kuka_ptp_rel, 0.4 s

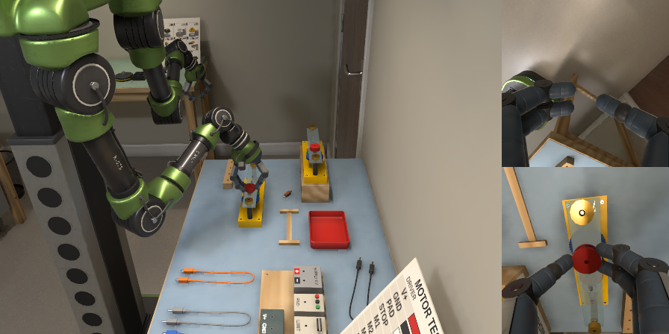R joints -58 6 111 -35 -91 -131, 374 118 111, 4 0 -100, -100 1 -4, 25, tips 0 -22 145, 12 20 146, -12 20 146. L joints 95 22 94 35 -95 127, 100 759 142, 0 0 -100, 85 53 0, 22, tips 0 20 130, 12 -19 130, -12 -19 131. Torso joints 596. Base. Camera 499 -1005 851, -9 85 -51, 100 7 -5

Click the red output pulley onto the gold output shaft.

R: PTP_REL {A1 0.04, A2 -0.43, A3 -0.15, A4 0.02, A5 0.50, A6 0.30}
R: GRIP(10.0)
L: GRIP(22.2)
